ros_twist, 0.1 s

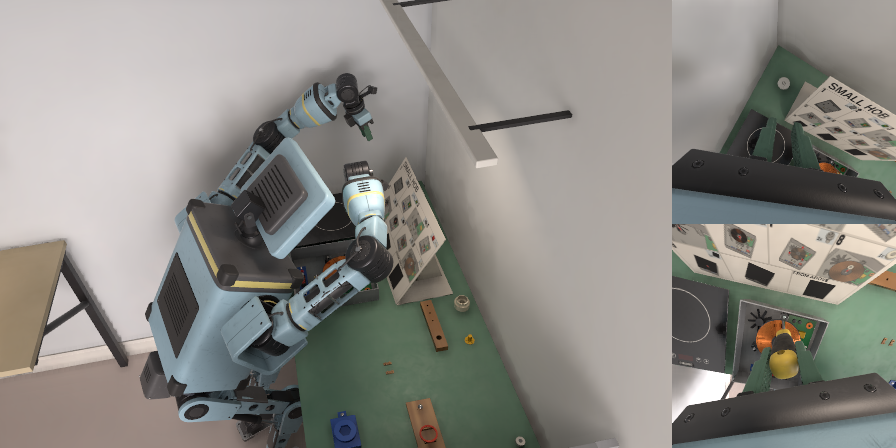R 485 -6 235, 1 -1 -100, 16 -99 1, 31. L 663 270 353, 29 -1 -96, 0 -100 1, 22. Base. Camera -68 -1159 1454, 28 67 -68, 89 -44 -8

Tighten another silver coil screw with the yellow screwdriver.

right_twist: {linear: {x: -0.040, y: 0.045, z: 0.002}, angular: {x: -0.05, y: 0.04, z: 1.71}}
right_gripper: {position: 0.022}
left_twist: {linear: {x: 0.000, y: 0.000, z: 0.000}, angular: {x: 0.00, y: 0.00, z: 0.00}}
left_gripper: {position: 0.022}
cmd_vel: {linear: {x: 0.000, y: 0.000}, angular: {z: 0.00}}
